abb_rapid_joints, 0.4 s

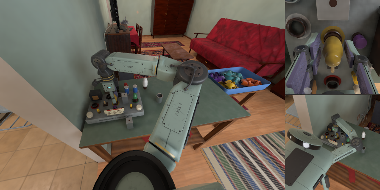R joints 47 108 -83 112 -71 90 -25, 663 86 96, 0 0 -100, -100 0 0, 40. Torso joints 618. Base. Camera 236 -15 529, 69 -13 -71, -18 -98 0
MoveAbsJ [47.3,107.6,-82.6,111.8,-71.2,90.1,-24.6], vmax, fine, tool0;
g_MoveTo 40.0;
Set_torso [618.0];
Set_base [0.0,0.0,0.0];

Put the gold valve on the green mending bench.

MoveAbsJ [47.3,107.6,-82.5,111.7,-71.2,90.1,-24.6], vmax, fine, tool0;
g_MoveTo 20.6;
Set_base [-0.2,0.2,0.0];
